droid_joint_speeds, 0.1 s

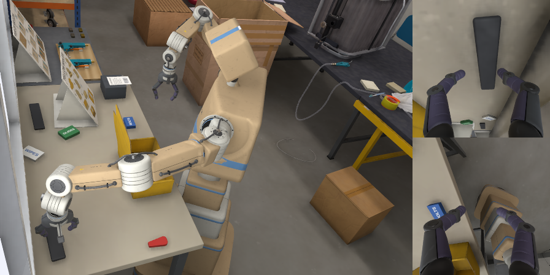R joints 123 40 -119 129 -70 13 -25, 319 -272 926, 0 0 -100, -94 -34 0, 59, tips 0 -38 146, 0 37 146. L joints 98 55 -119 47 -65 32 -55, 447 543 847, 15 -21 -97, 80 60 -1, 61, tips 0 39 146, 0 -39 146. Torso joints 466. Base. Camera 42 1213 1942, 1 -78 -62, -96 -18 21

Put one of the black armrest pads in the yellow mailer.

[0.00, 0.00, 0.00, 0.00, 0.00, 0.00, 0.00, 0.53, 0.000, 0.000, 0.000, 0.000, 0.000, 0.000, -0.36, -0.26, -0.04, -0.40, 0.29, 0.19, 0.03, 0.51, 0.000, 0.000, 0.000, 0.000, 0.000, 0.000, 0.000, 0.000, 0.000, 0.00]
